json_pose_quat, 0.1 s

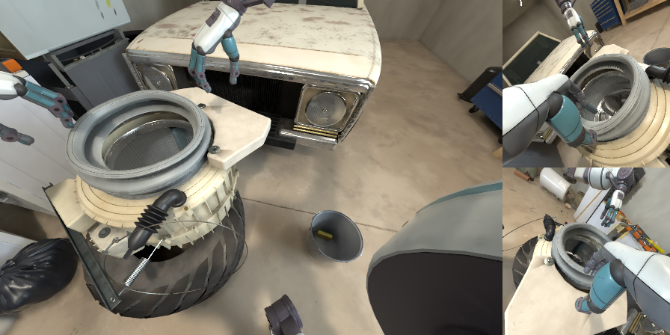R 734 -229 986, 7 -6 -100, 12 99 -5, 62, tips 22 17 154, 30 100 155, 6 99 155. L 774 214 965, 13 -5 -99, -23 97 -8, 62, tips 21 -17 153, 30 -99 154, 6 -99 155. Head -32 52. Camera 242 -40 1221, 53 -32 -78, -52 -85 0
{"right": {"position": [0.734, -0.229, 0.986], "rotation": [0.037, 0.058, 0.997, -0.027], "gripper": 0.062, "thumb": [0.022, 0.017, 0.154], "index": [0.030, 0.100, 0.155], "middle": [0.006, 0.099, 0.155]}, "left": {"position": [0.774, 0.214, 0.965], "rotation": [0.062, -0.119, 0.991, -0.032], "gripper": 0.062, "thumb": [0.021, -0.017, 0.153], "index": [0.030, -0.099, 0.154], "middle": [0.006, -0.099, 0.155]}, "head": [-0.550, 0.902]}

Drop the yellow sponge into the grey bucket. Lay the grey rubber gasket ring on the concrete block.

{"right": {"position": [0.754, -0.190, 0.980], "rotation": [0.046, -0.003, 0.999, -0.029], "index": [0.030, 0.099, 0.155]}, "left": {"position": [0.775, 0.219, 0.957], "rotation": [0.061, -0.093, 0.993, -0.033], "thumb": [0.022, -0.017, 0.153], "middle": [0.006, -0.098, 0.154]}, "head": [-0.548, 0.899]}
